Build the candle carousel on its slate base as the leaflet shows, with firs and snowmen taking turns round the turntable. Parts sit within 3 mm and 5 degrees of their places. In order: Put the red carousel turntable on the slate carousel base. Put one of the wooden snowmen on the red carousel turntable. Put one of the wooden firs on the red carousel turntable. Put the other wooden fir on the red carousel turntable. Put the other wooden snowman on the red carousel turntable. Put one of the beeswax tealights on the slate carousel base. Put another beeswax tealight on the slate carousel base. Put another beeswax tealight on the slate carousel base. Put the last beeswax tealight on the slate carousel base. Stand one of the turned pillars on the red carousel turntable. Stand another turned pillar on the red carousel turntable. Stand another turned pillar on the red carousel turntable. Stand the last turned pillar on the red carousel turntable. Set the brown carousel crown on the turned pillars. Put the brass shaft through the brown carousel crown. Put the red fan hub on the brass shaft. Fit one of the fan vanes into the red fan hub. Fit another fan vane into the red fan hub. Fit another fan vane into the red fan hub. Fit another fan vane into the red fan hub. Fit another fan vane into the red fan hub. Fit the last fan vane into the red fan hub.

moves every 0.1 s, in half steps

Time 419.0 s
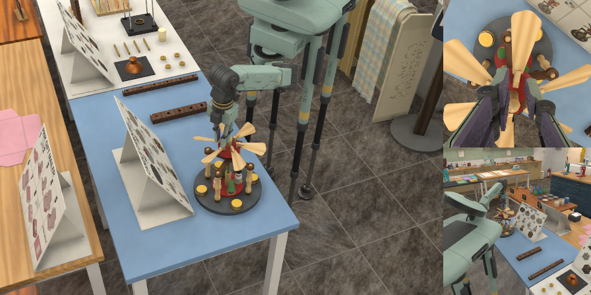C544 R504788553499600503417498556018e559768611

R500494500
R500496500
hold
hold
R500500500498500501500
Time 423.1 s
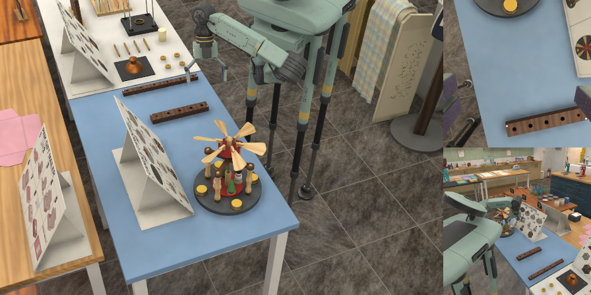C544 R492793636504594467401499485120e565762615

done
